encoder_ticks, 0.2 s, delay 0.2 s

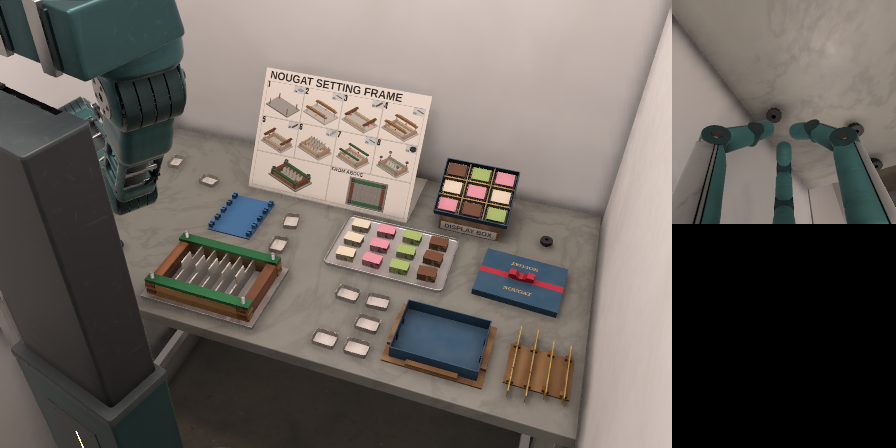R joints -70 29 73 -16 -63 -151, 284 492 88, -2 6 -100, -72 -69 -3, 20, tips 0 -22 150, 14 8 148, -14 8 149. Torso joints 796. Base. Camera -445 -698 1012, 63 45 -63, 57 -82 0
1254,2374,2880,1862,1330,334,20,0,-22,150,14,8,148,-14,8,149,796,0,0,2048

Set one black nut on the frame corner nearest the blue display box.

1240,2412,2763,1839,1410,374,39,0,-28,153,24,14,152,-24,14,153,796,0,0,2048
